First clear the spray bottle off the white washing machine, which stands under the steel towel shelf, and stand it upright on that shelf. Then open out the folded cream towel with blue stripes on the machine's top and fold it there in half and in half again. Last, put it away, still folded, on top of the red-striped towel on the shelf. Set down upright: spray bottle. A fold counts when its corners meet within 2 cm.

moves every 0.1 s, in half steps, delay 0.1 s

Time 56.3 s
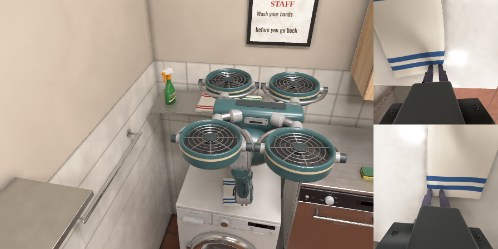C535 R568846586500600500400500510012e603752560 L563845537500600500599500489012e550767486

R500506500500500500494
R500506500500500500494 L499504497500500500494
L499504497500500500494
hold
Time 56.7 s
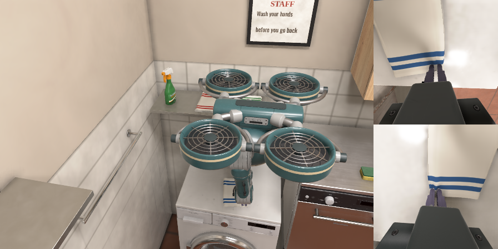C535 R568846586500600499400500510005e603752560 L563845537501600501599500489006e550767486

hold
R498506499500500500490
L499504497500500500490
hold
hold
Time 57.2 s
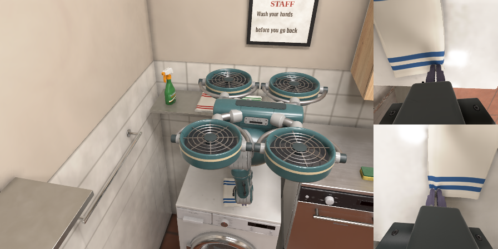C535 R568845586500600499400500510005e603752560 L563845537501600501599500489003e550767486

hold
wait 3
R491490500 L490488497504500500500
R484470500 L480468498510500499500
R470446502 L469444499517500498500
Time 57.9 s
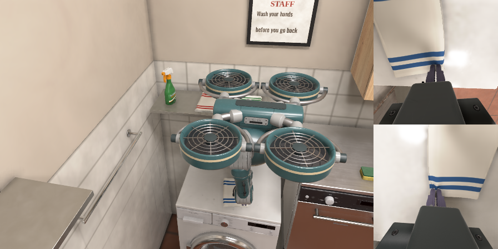C535 R567844586500600499400500510003e604752560 L562844537501600503599500489003e549768482

R460430506 L460428503522500498500
R451424507e488506493 L451426503529500497500
R443428508e477518496 L445432504534500496500
R434436507e464530503 L442440507537500495500
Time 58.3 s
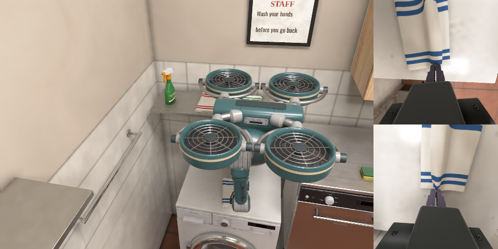C535 R559830587500600499400500510003e602752558 L554830538503598520599500489003e542767469

R427444508 L438446509536500497500
R419454510 L424454509523498499500e442482459
R415470510 L414464508
R412494511 L410486510498500499500
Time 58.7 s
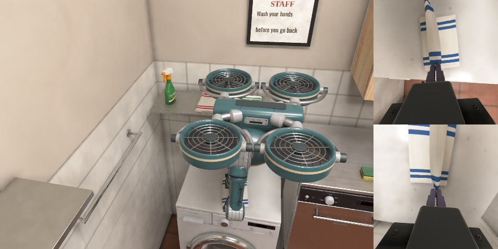C535 R544820588500600499401500510003e590761562 L540820539504592539599500490003e532764461

R413518509 L410510510493500501500
R417536509e423526520 L412532511487500502500
R422548510e430520516 L417546509483500502500
R432550508e439512515 L427552508476500503500
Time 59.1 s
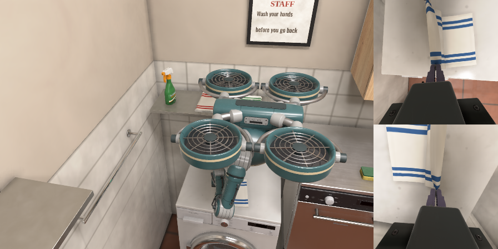C535 R529823590501600499400501510003e578766566 L525822541504594535599500490003e524764464

R442550507 L439554508470500504500
R449548506 L446552507466500504500
R451548505 L450550504466500504500
R459540505 L458540502470500504500
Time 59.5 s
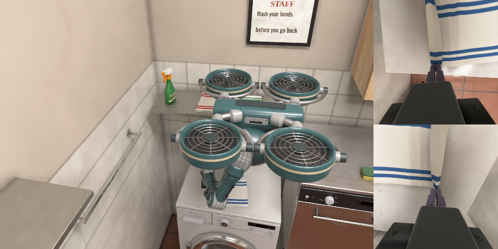C535 R515834591501600499401501510003e564768570 L510834543502599513599499489002e517763483

R471528503502500501525 L470530502479500505526
R483518502 L479520500487500502500
R487512502 L487512500
R489510503 L491508500
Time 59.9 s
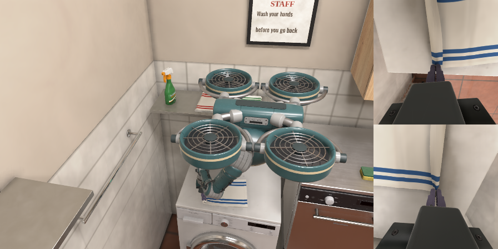C535 R510839591501600500401501510003e560768572 L505839543501600501599499489002e516761491

R490510501499500502500 L488510500501500503500
R486508501499500506500 L485508503501500507500
R478506502500500512500 L479506505502500513500
R470504502502500517500 L470504504502500517500
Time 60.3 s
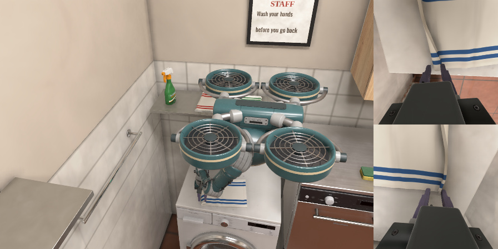C535 R507841592499600500401499510028e558768573 L502841543499600500599501489028e516761492

R462502502503500520500 L461502504503500520500
R457496504503500520500 L456498506502500517500
R463492505501500514500 L464492503502500513500
R502484501500500500500 L502484501502500501500
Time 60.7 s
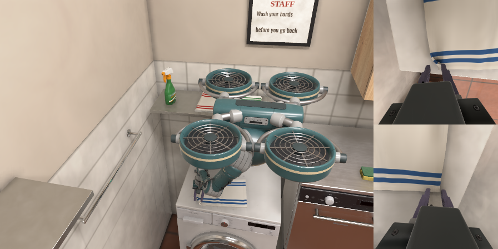C535 R501842592487599501401487510028e558768573 L496841544487599502599513490028e515761493

R546480495499500486493e516502488 L545480493500500487494
R573482492497500476500 L571482491502500476500
R571486491497500476500 L569486490504500475500
R546492495498500483500 L547492494504500484500
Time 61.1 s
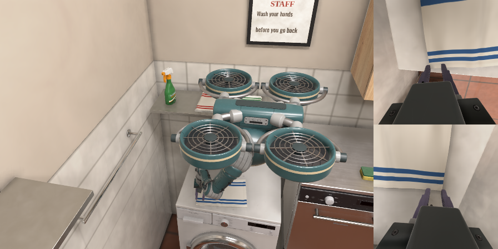C535 R508838592495600500401495510028e562768571 L503837543495600503599505490027e516762488

L522496498502500492500
R502500501
hold
hold
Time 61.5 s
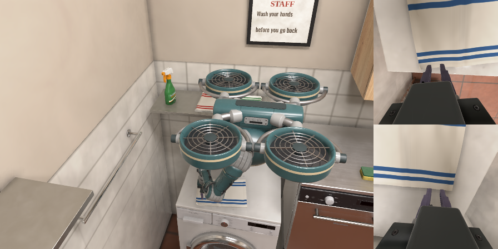C535 R512837591500600500401500510021e562768571 L507836543500600505599500490022e517763487

hold
hold
R520500497 L518502496
R542500494 L541502493498500499500
R572500489 L572502489
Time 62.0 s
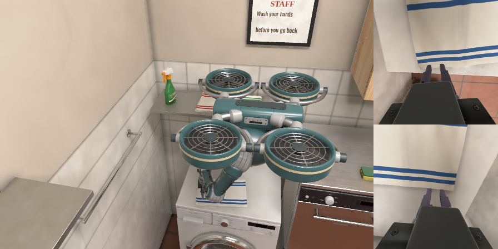C535 R516837591500600500401500510021e566768570 L511837542501600505599500490022e518763486

R586500488e579488472 L589500487497500501500
R599500486e585480469 L600500484
R600500484e586474472 L600500484497500501500
R599500486e584468475 L598500483
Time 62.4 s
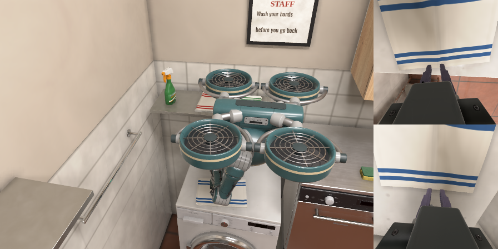C535 R532837589500600500401500510021e578766566 L527836540500600504599500490022e524766484

R601502487e581460476 L600500484496500500500
R599502486e578454479 L600500484
R596500487e572450480 L598500487
R581500490e556456485 L581500490498500499500
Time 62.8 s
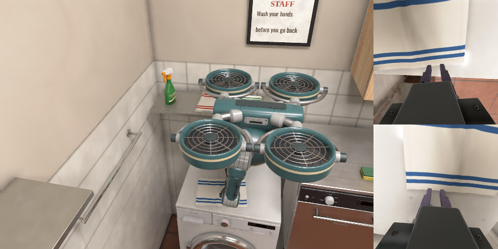C535 R554837586500600500401500510021e598756561 L549836537500600502599500490022e537768482

R559500491e540466490 L558500490
R530500496e519482494 L530500496
hold
L502500501
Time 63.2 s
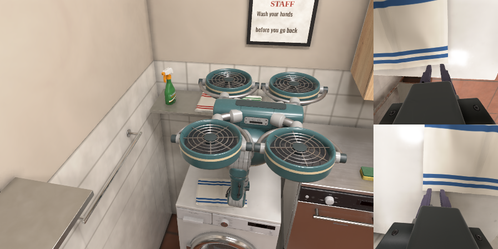C535 R562837585500600500401500510021e604751559 L557836536500600501599500490022e542768483

hold
hold
R513510500 L512512500500502500500
R527522501500502500500 L522522501500504500500
R535530503 L527530501
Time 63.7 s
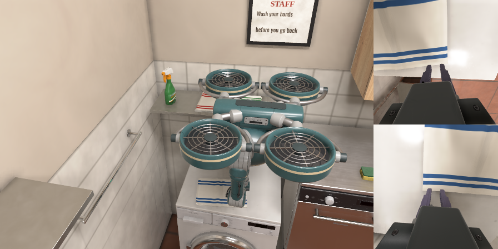C535 R562837585500600500401500510021e604751559 L558837536500600501599500489022e542768483

R528532504500504500500 L520532502500502500500
R515530501 L511530501
R504528500 L506526501
R500520500 L502520501
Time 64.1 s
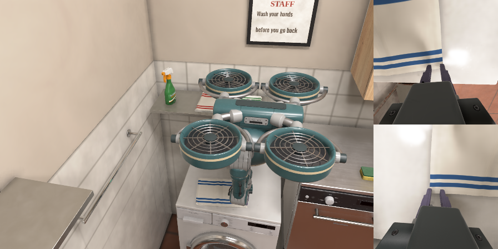C535 R568844585500600499401501512021e604751561 L562844536500600500599500488022e545768486

R500514500 L499514502
R500508500
hold
R500506500500500500490 L498504499500500500490
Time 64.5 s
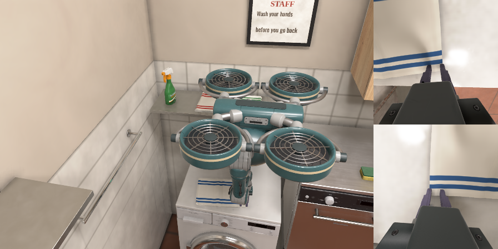C535 R568846585500600499401500512021e604752561 L562846536500600501599500488022e545768486

R500506500500500500490
R500506500500500500490
R500506500501500498490
hold
hold
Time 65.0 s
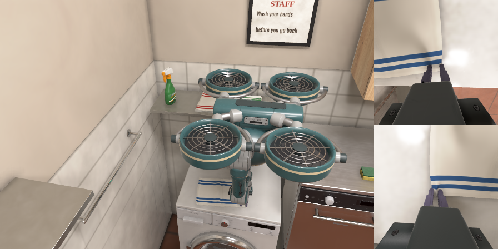C535 R568846585500600500401500512011e604752561 L562846537500600501599500488014e545768486

R503506499500500500495 L499502497500500500494
R503506499500500500495 L499502497500500500494
L500504496
hold
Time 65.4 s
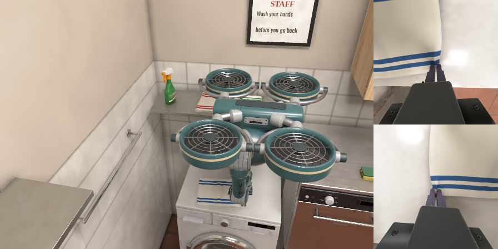C535 R567846585499600500401500512005e604752561 L562846537500600501599500488005e545768486

hold
R504506497499500497490
hold
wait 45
R496490500 L492486498503500499500
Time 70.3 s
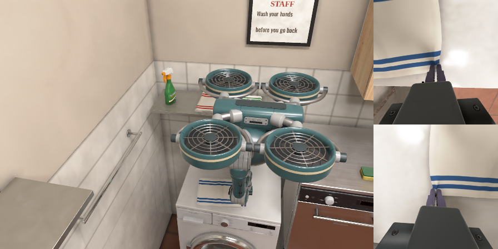C535 R567846585500600500401500512004e604752561 L562846537500600501599500488005e545768486

R486470501 L482466499510500499500
R471444503e502494488 L467440502517500498500
R461428504e498496487 L457426504523500496500e454498443
R449424506e490506492 L447424505530500496500e445494434
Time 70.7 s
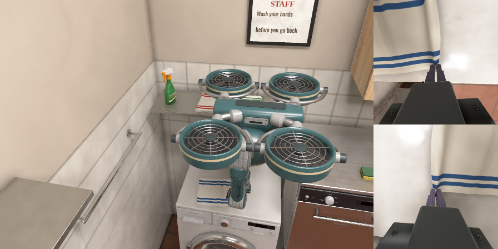C535 R564839586500600500401501512004e604751561 L558838537502600509599500488005e542768480

R441428509e478518502 L442432507534500496500
R432436508500500500500e466532509 L436442508537500495500
R426444510e453540515 L432446511536500497500
R418454512e436548522 L421454511524500497500
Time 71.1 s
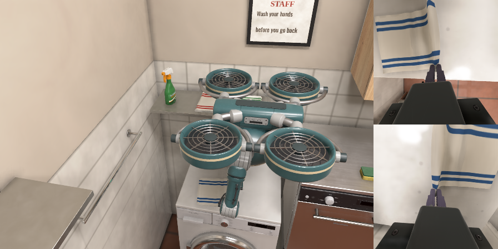C535 R550823587500600500401500512004e598756561 L544823538505594535599500488005e529765463

R413466514e424548527 L414464512
R408486514e417544527 L406484513
R412504511e418536526 L409502512
R429514509e435524519 L424514509
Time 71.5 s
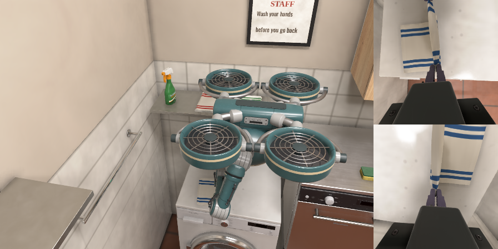C535 R532820589501600500401501512004e582765566 L527819541505592539599500487005e518761462

R448516508e454514514 L443516508
R473512503 L470510504
hold
hold
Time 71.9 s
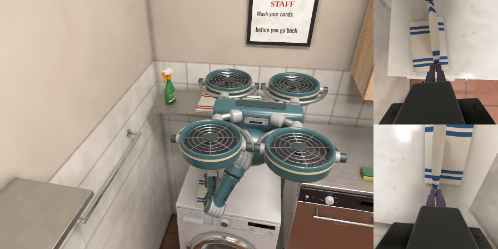C535 R525822590501600500401501512004e575767568 L519821542506592539599499487005e515759463

R500500500
hold
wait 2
R486512497500498500500 L496506498493500501500
R472524494500496500500 L494510499485500503500
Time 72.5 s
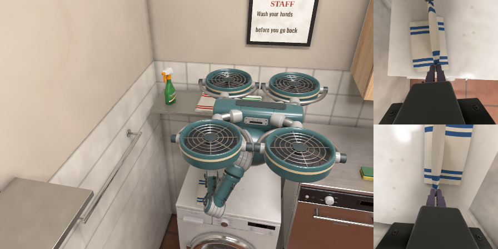C535 R525822590500600500401500512004e575767568 L519821542505592539599500487005e515760463

R454538493500496500500 L488514498475498504500
R446548495 L485516499468498505500
R442554498501498503500 L481518497463498505500
R451550503 L480520496464498503500
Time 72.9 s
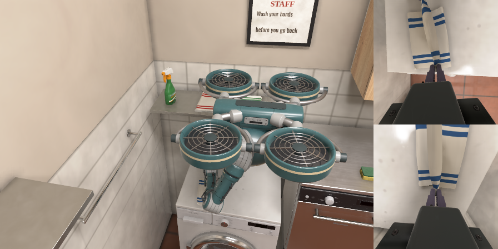C535 R517829589501600499401501510004e568768569 L517824541503597524599500488005e513761471

R462542502 L475524496469498503500
R471530503500500500524 L469530499476498503500
R481520501 L462542502485498503500
R487512502 L457548504
